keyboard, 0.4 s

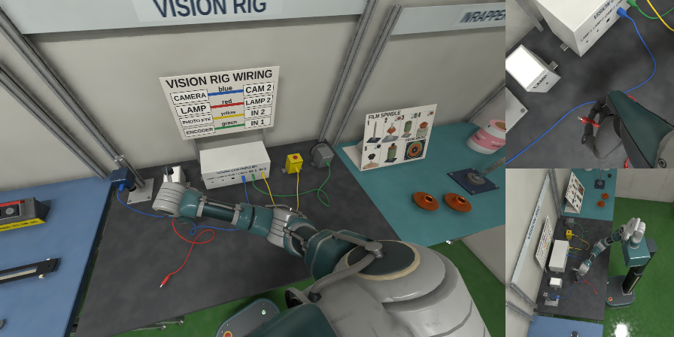R -292 618 294, -71 70 -4, 62 66 42, 1, tips 18 35 106, 19 57 108, 7 45 63, -10 43 56, -22 42 51. Base. Camera 713, 0 77 64, 100 0 0

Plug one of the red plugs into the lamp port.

> a21 f17 w35 k5 e12 x1
